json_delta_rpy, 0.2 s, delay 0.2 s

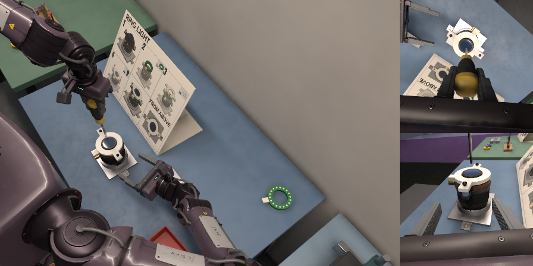R 329 -37 973, -8 97 -22, 100 8 0, 80. L 336 77 1172, 0 0 -100, -29 96 0, 28. Base. Camera 73 -474 1937, 43 32 -85, 64 -77 4

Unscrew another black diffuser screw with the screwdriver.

{"left": {"position": {"x": 3.5, "y": 14.1, "z": -3.2}, "rotation": {"roll": -0.1, "pitch": 0.1, "yaw": -23.4}, "grip": 0.00}}
